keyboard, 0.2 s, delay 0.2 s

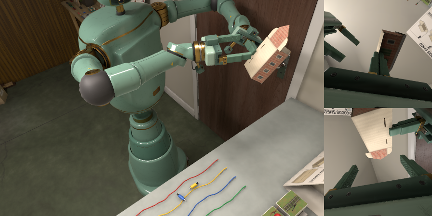R 206 377 654, 100 0 2, -2 -1 100, 110. L 272 440 714, 0 0 -100, 84 54 0, 1. Base. Camera 1737, -9 68 73, 99 13 0

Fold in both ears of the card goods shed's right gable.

R> d4 r6 L> l7 x1
